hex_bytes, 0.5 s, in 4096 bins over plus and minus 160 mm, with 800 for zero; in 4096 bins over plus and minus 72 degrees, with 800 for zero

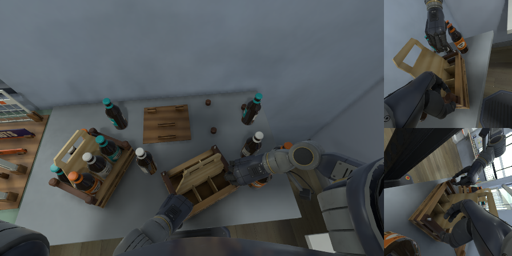R 153 626 187, -15 91 39, -89 5 -45, 30, tips 15 24 125, 24 69 125, 6 69 125, -10 40 66, -22 39 60. L -29 652 59, 2 100 3, -59 4 -81, 12, tips 16 -28 124, 16 -65 125, 6 -45 62, -10 -43 56, -22 -42 50. Base. Head -6 60. Camera 772, 0 87 50, 100 0 0

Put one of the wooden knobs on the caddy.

800800800800800800B018008008008008008008008008008008008008008008007FB805831800800800FFF7EB7F77F7800800800800800800800800800800800800800800800800800
